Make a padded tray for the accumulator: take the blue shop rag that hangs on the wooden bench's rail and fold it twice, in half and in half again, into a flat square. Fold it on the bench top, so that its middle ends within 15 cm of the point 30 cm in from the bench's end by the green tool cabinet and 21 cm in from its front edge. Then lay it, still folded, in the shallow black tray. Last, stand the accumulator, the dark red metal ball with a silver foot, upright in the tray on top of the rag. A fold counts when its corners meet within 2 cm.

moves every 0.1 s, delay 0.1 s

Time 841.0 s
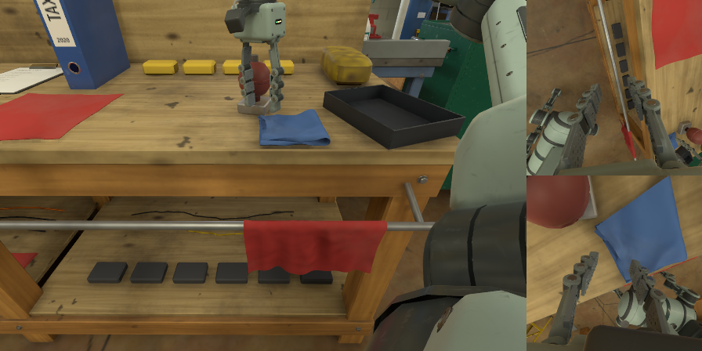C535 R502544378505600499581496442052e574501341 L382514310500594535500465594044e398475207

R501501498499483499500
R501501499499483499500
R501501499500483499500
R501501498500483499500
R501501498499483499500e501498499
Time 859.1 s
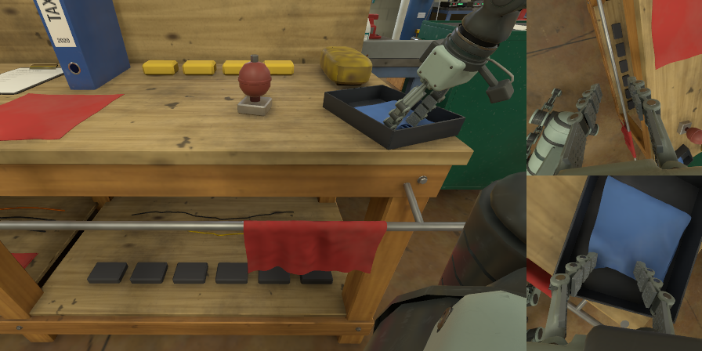C535 R574555374484591539588494547067e626523280 L382514310500594535500465594044e397475207

R499487501499503501500
R497479502499505502500
R494473502499507503540
R492473503499507503540
R490478503500506502539
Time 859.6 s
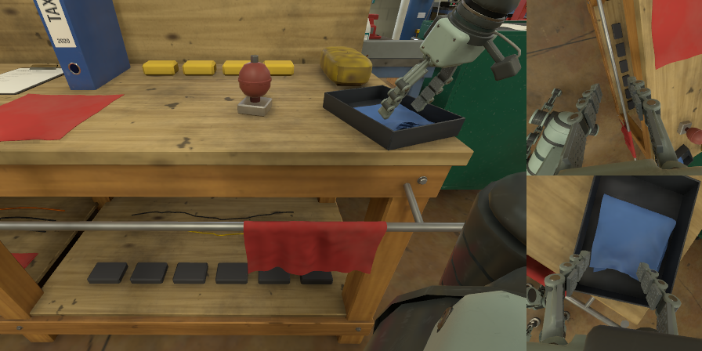C535 R572545375485591539592499540082e625522284 L382515310500594535500465594044e397475207

R490485503500504501500
R492492502
R496497502
hold
R500500500
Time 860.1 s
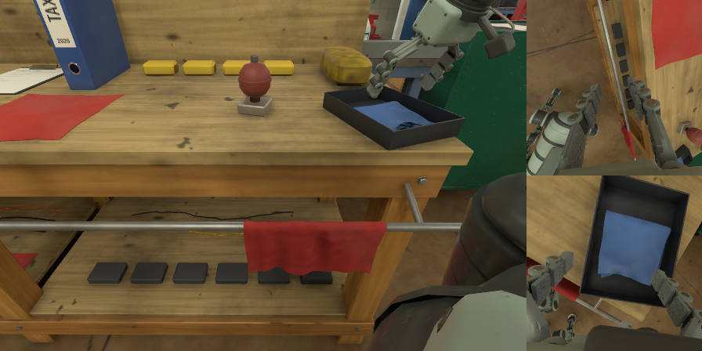C535 R568539376485591540594500535116e623520290 L382515310500594535500465594044e397475207

hold
R500500500500500500460
R499502499501500500460
R499504498503500501460
R499507496506500502460
R498509494509500503460
R497510492510500504460
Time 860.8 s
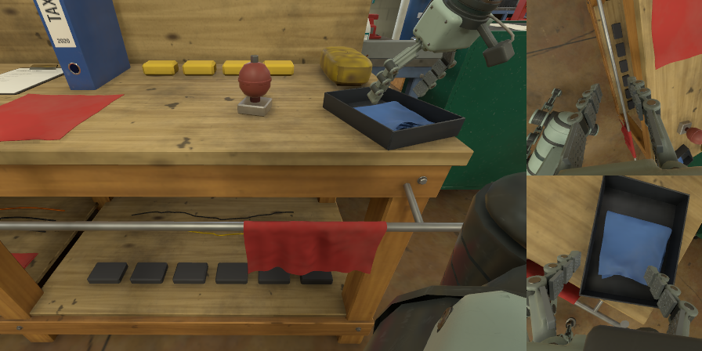C535 R568541375484588544594500535093e625521286 L382515310500594535500465594044e397475207

R497510493509500504461
R498507495506500503500
R499504497504500502500e501509490
R499502498e500507497
hold
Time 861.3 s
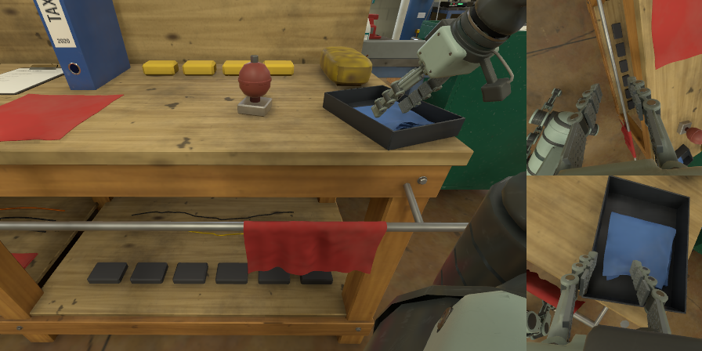C535 R566545372479580556594500535048e627527274 L382514310500594535500465594044e397475207

hold
hold
R499495500499500499520
R497489500497500499500
R492479500495500498500
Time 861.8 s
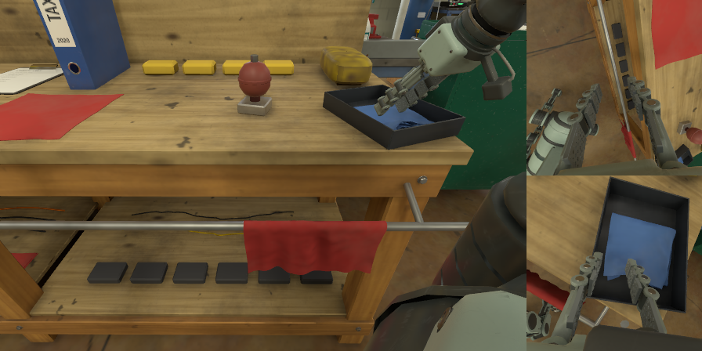C535 R566543372480581556594500535039e627527275 L382514310500594535500465594044e397475207

R487472501494500498540
R481472504494500498540
R475477508494500498540
R469485513496501498540
R465493518498501499530
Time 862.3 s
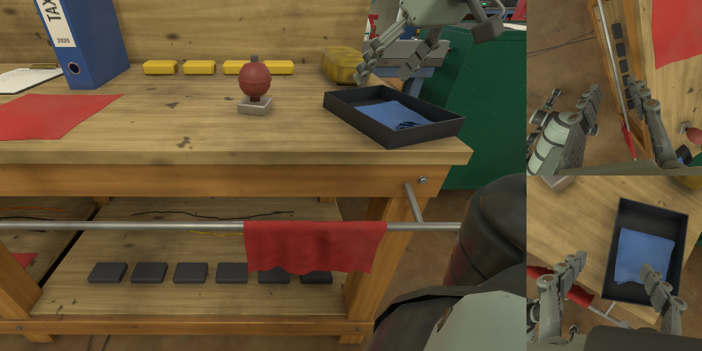C535 R558531373482587547594500535086e622519293 L382514310500594535500465594044e397475207

R463497519499501500500
R462497519499501500500e472509550
R462497520499501500500e467515551
R463498520499501500500
R463498520499501499500
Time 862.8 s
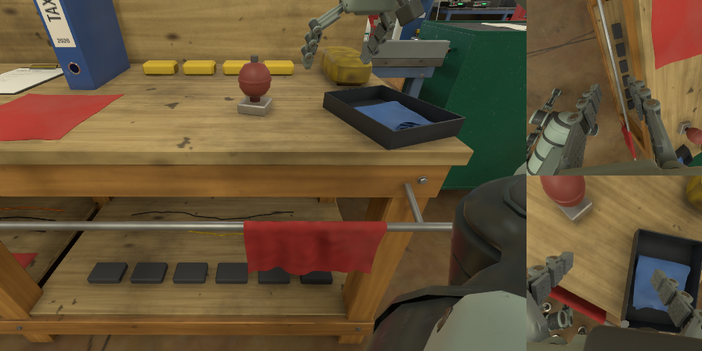C535 R537528383484589544594500533116e608522320 L382514310500594535500465594044e397475207

R462498519
R462498519500501500500
R463498519499502500500e457504527 Le500500501
R462498519e463493521 Le500500501
R463497519500501499500e468488516 Le500500501
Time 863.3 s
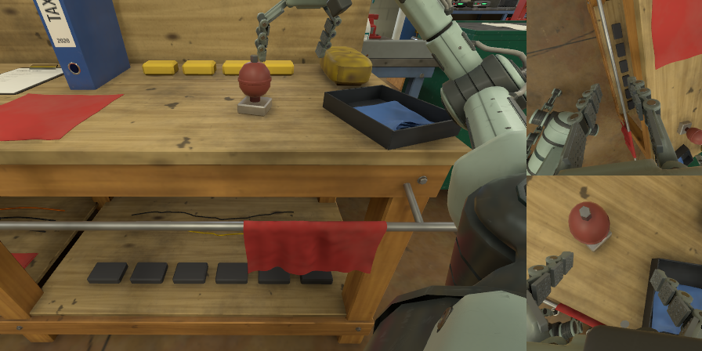C535 R515527395486590541595501530116e582530342 L382514310500594535500465594044e397475207

R467498517e471487512
R472498515500501500500e478489508
R480499511e485492505
R488499506
R496500503
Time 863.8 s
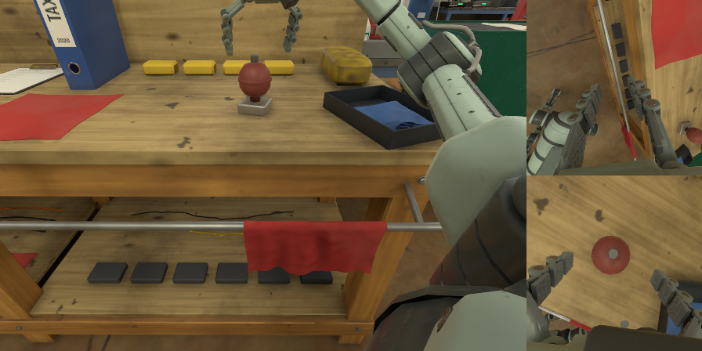C535 R499526402489591540596499529116e567524349 L382514310500594535500465594044e398475207

R499500501
hold
R500500500
R500501500500500500492
R500503501
R500507501
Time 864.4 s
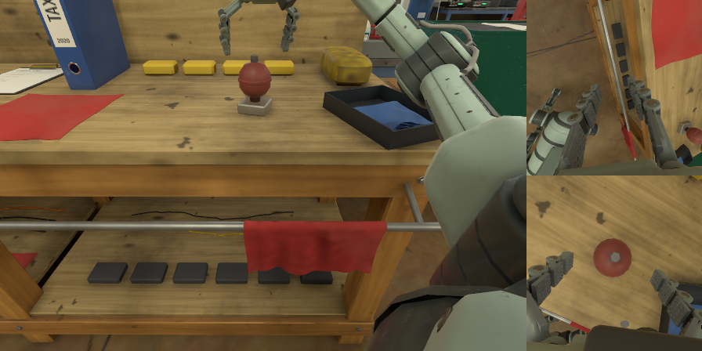C535 R498526403488591541596500529116e566524349 L382514310500594535500465594044e397475207

R500514502
R499519503
R499523505
R499524506
R499522505
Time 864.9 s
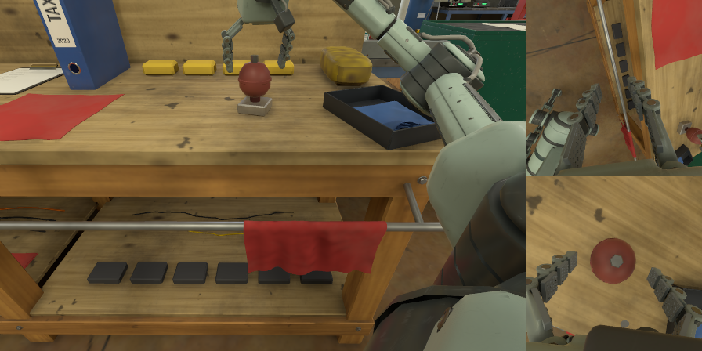C535 R498536405488591541596500529108e568527348 L382514310500594535500465594044e397475207

R498517505
R499511504
R499507502
hold
hold
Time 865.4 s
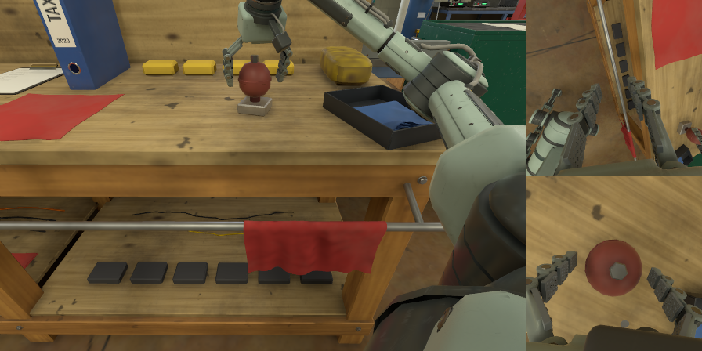C535 R497543407488591541596500529108e570530348 L382514310500594535500465594044e397475207

R500500500500500500460
R500500500500500500460
R500500500500500500460
hold
R500500500500500500462
hold
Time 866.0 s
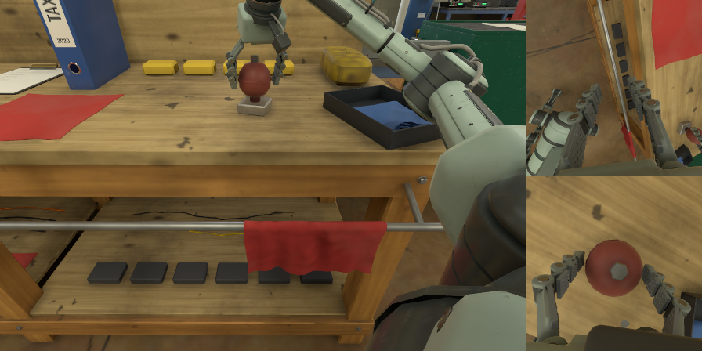C535 R497543407488591541596500529084e570530348 L382514310500594535500465594044e397475207

hold
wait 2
R501498500
R501495500
R500489500
R500483500
